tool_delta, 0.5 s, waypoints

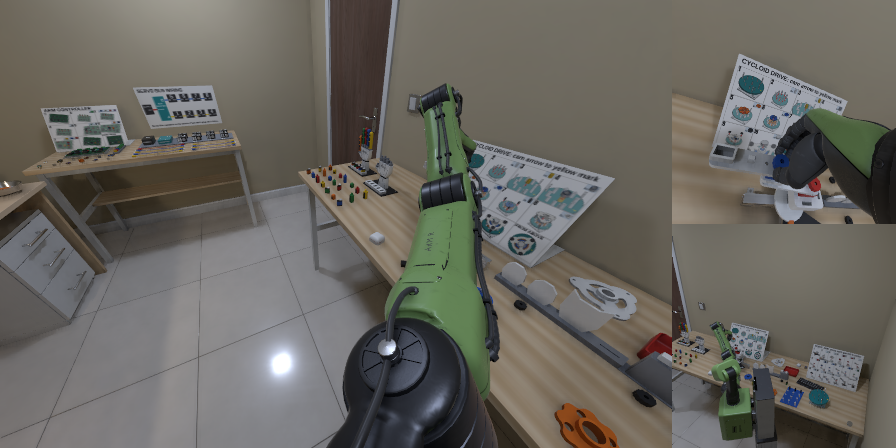R 356 262 676, 2 99 13, 99 -3 12, 16, tips 14 30 124, 24 61 126, 6 61 125, -10 43 56. Base. Head -60 35. Camera 503, 0 57 82, 100 0 0

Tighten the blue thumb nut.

R499500500500500500513t500493500i500508500m500507500r500499502 B501500500 E500505
